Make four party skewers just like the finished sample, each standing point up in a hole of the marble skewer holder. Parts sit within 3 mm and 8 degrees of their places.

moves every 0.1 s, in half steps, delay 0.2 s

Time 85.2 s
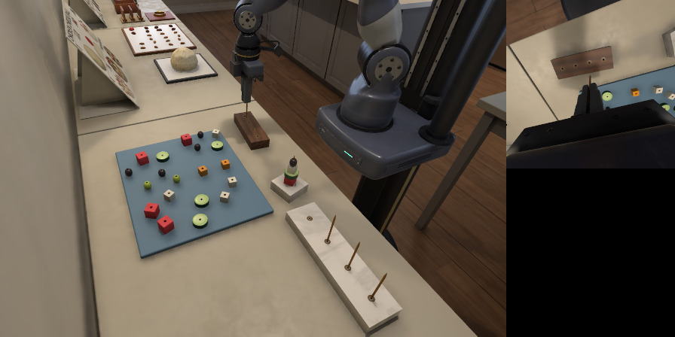C543 R505616447500600500542500409003e560493445

R507500411
R508500407
R510498408
R512496408
R519496412
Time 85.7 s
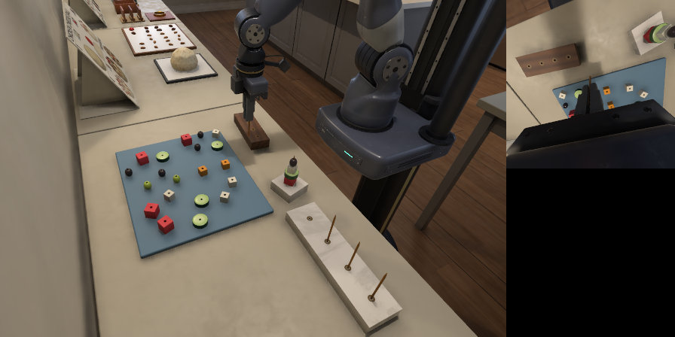C543 R507616422500600501542501409003e560493436

R530498413
R535502414
R537504414
R538502421
R541502424
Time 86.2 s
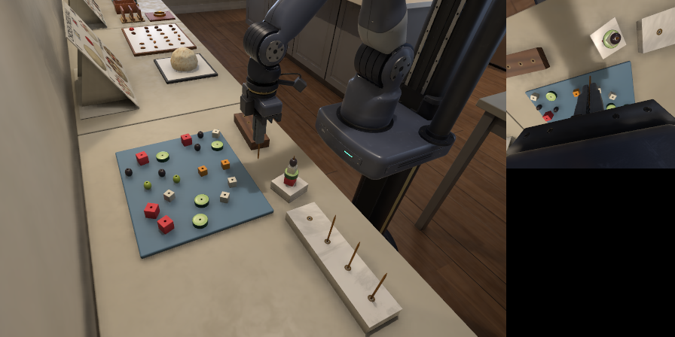C543 R516616396500600500542501409003e562494426

R543502424
R543502424
R543504432
R548506440
R554506449
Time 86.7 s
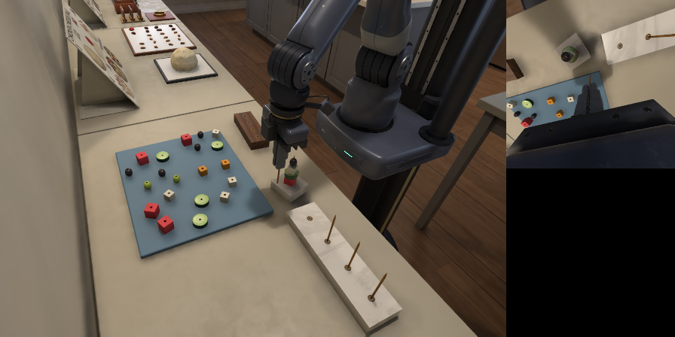C543 R528617376500600500542500409003e566495417

R555506460
R551508467
R546514472
R534524479
R521534489
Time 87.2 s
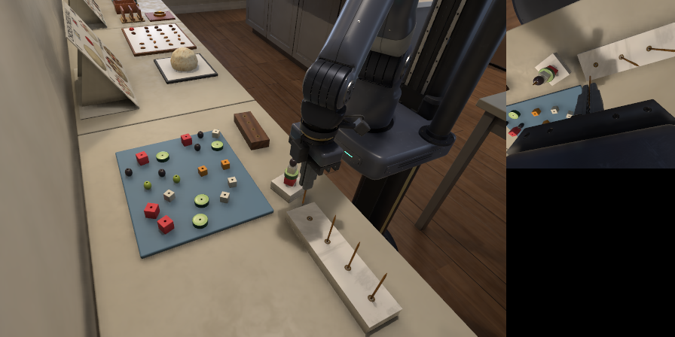C543 R541620365500600500542500409003e570496411

R509536496
R502530500
R500516502
hold
R500500502
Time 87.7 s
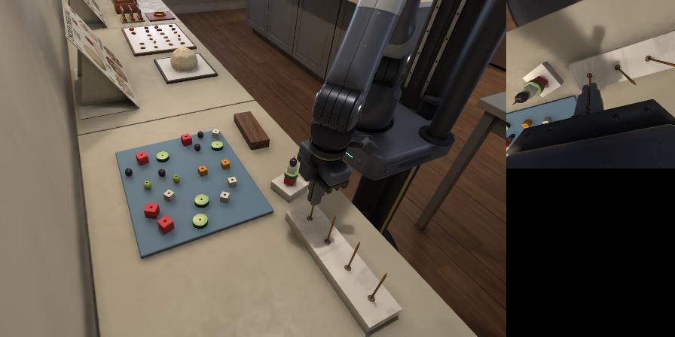C543 R543628364500600500542500409003e568499405

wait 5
R499498504
hold
hold
hold
R501498504
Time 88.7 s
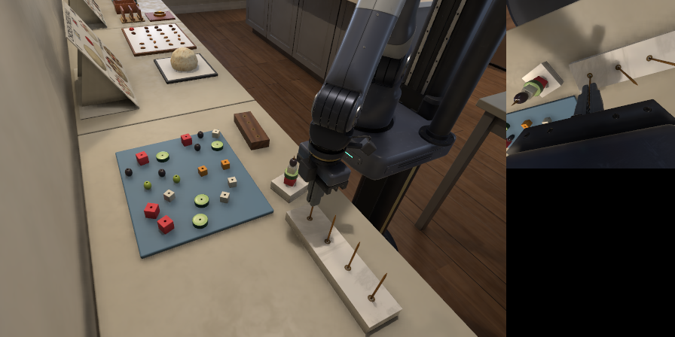C543 R543628364500600500542500409003e568499405

R501498506
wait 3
R501500502
hold
R501502502
R500502502
R500502502
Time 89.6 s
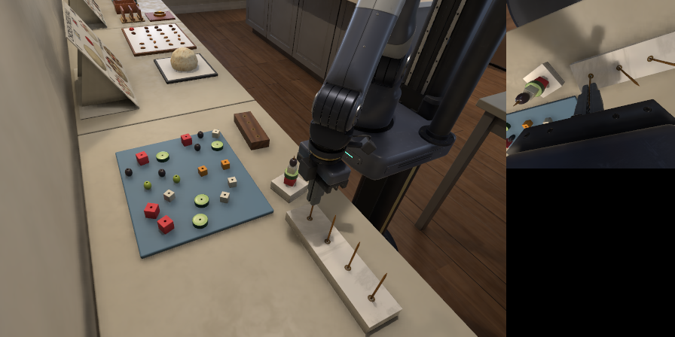C543 R543628365500600500542500409003e568499405

R500502502
R501504502
R501506502
R500500502
hold
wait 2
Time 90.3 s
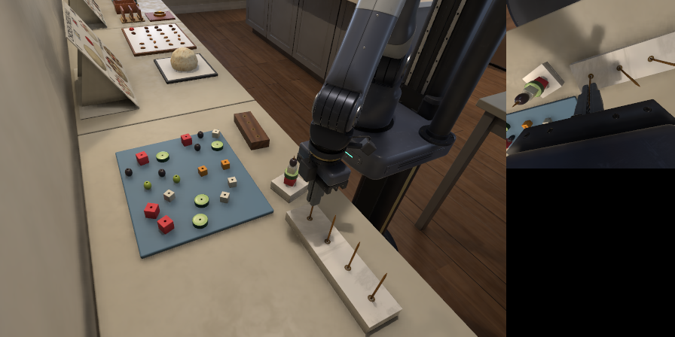C543 R543628365500600500542500409003e568499405

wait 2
R502498500
R502498499
hold
R500498500
hold
R500498502
hold
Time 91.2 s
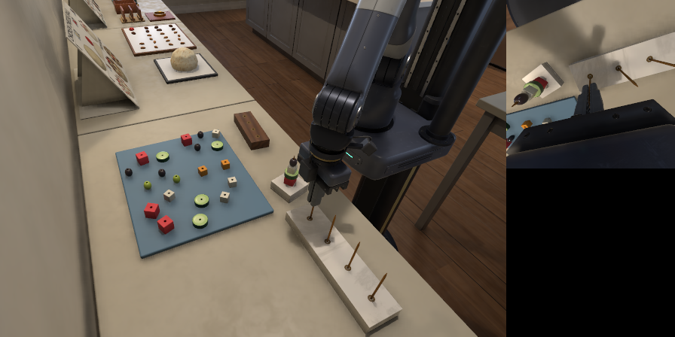C543 R543628364500600500542500409003e568499405

hold
hold
R498500501
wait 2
R500500502
hold
R500500500
R502500500
hold
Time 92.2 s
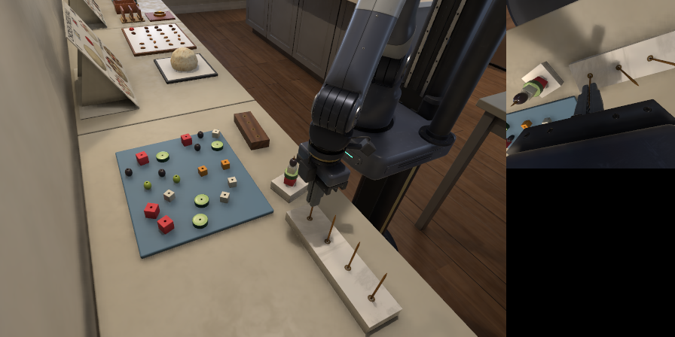C543 R543628364500600500542500409003e568500405

R501500502
hold
R499500504
hold
hold
hold
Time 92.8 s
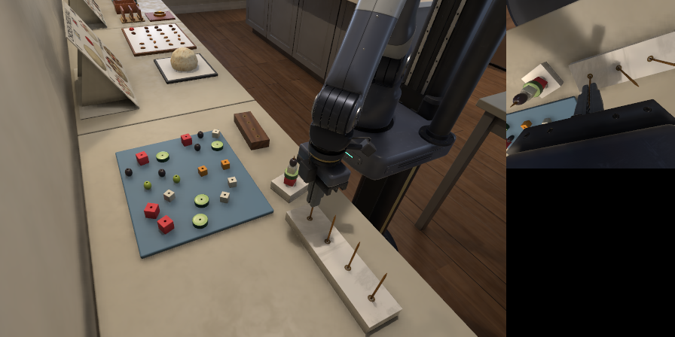C543 R543629364500600500542500409003e568500405

hold
R500500500
R500502500
R500504502
R501506502
R501506502
R500508502
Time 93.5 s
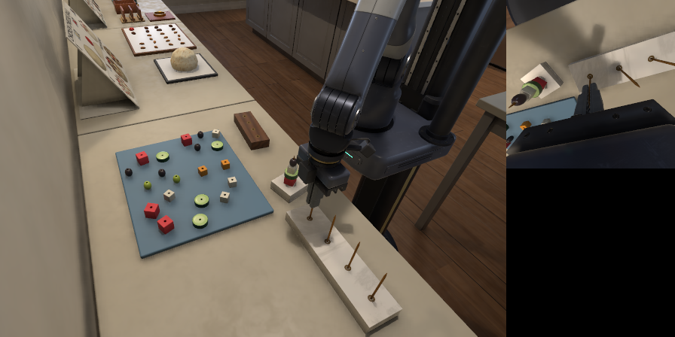C543 R543630364500600500542500409003e567500404

R500508502
R500508502
R500508502
R500508502
R500504502
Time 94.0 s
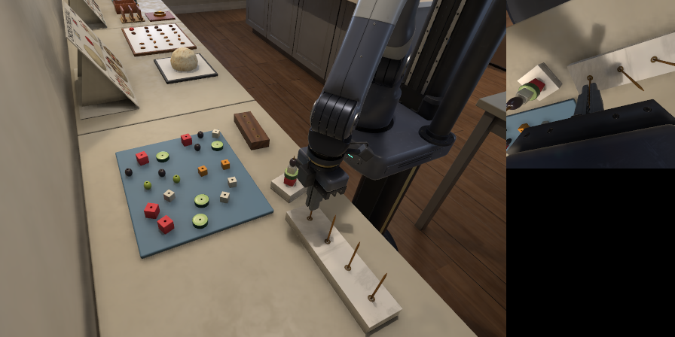C543 R543632364500600500542500409003e566501402

R500502502
R500502502
R500502500
R502502500
R501502502
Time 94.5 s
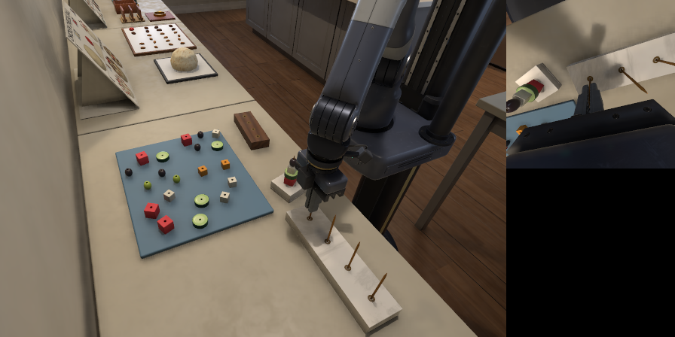C543 R543633364500600500542500409003e566502401

R501502502
R500502502
R500502502
R500504502
R500506502
R500500502
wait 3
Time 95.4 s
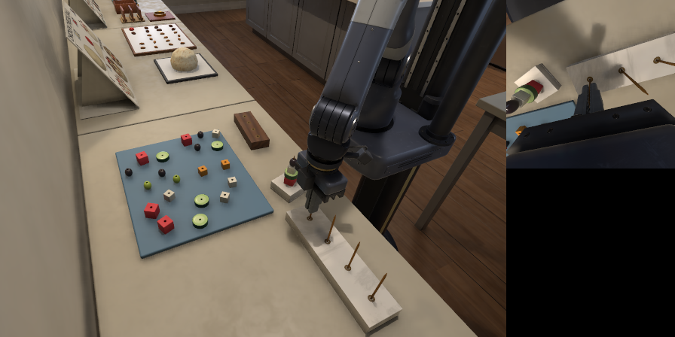C543 R543634364500600500542500409003e565502401

hold
hold
R500500502500500500516
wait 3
R501496502
R500480502
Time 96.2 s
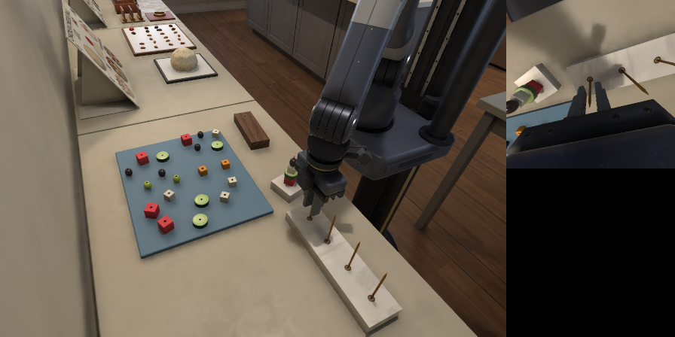C543 R543634364500600500542500409019e565502401

R500462502
R500446502
R500440502
R500444500
R502454500
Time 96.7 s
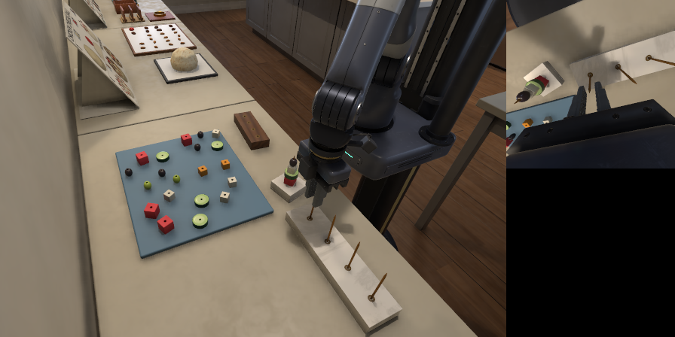C543 R543623364500600500542500409019e570497408

R502472500
hold
hold
hold
hold
R483498502500496500505
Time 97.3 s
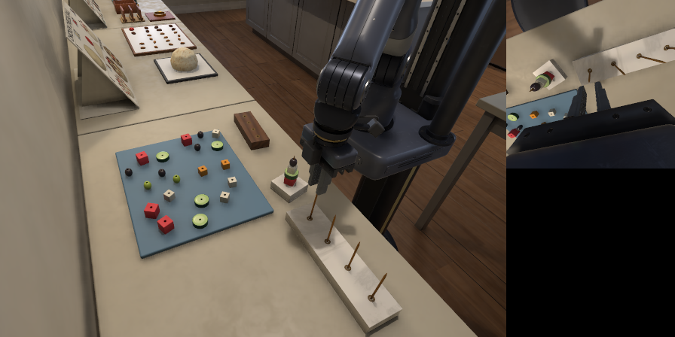C543 R543617364500600500542500409019e572495412

R467496500500494500504
R453496499500492500500
R443498498500490500507
R433500498500490500500
R424502498500488500506
